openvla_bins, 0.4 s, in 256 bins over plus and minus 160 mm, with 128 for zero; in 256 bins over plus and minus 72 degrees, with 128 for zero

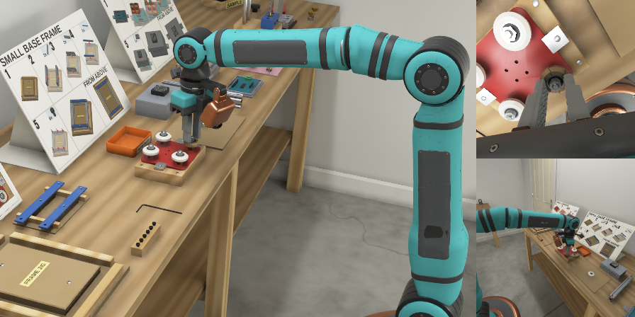R -113 -58 1934, -7 88 47, 67 -31 67, 22. Camera 944, 7 -88 -47

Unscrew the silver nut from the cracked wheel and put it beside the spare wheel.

128 128 128 126 164 148 51
